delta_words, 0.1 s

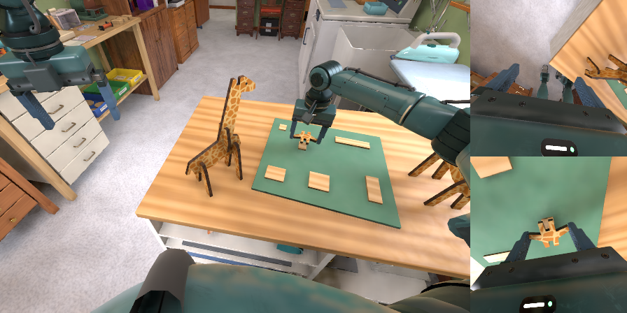R 228 440 518, 1 100 5, -95 0 31, 75. L -299 239 341, 0 100 0, 97 0 26, 110. Base. Camera 1335, 0 72 70, 100 0 0

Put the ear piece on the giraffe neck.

R up 3 close 10 B500500500
